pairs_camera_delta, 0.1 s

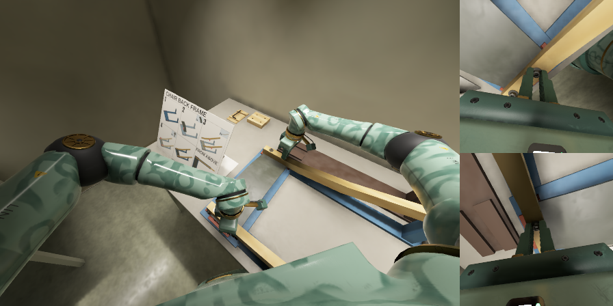R 255 11 706, 0 66 75, -73 52 -45, 12. L 3 232 514, 0 66 75, -17 74 -65, 12. Base. Head -14 49. Camera 606, 0 -66 -75

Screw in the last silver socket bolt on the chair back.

R: position x=+1 y=-1 z=+0 rotation rx=+0.0 ry=-3.7 rz=-4.2 grip=-3 | L: position x=+0 y=+1 z=+0 rotation rx=-0.1 ry=+0.0 rz=+0.1 grip=-3 | base forward=+0 left=+0 turn_left=+0.0 | head pan=-0.1 tilt=+0.0
